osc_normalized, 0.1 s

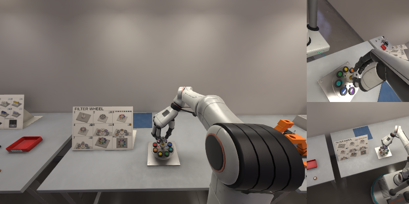R 484 80 143, 0 0 -100, -36 93 1, 20, tips 22 45 176, 34 86 178, 9 87 177, -15 61 79, -31 60 72. Base. Camera 33 154 629, 88 -2 -47, -3 -100 0

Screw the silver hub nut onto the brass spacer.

[0.005, -0.002, -0.024, 0.000, 0.000, 0.000, 0.92, 0.000, 0.000, 0.000, 0.000, 0.000, 0.000, 0.000, 0.000, 0.000, 0.000, 0.000, 0.000, 0.000, 0.000, 0.000, 0.000, 0.000, 0.000]
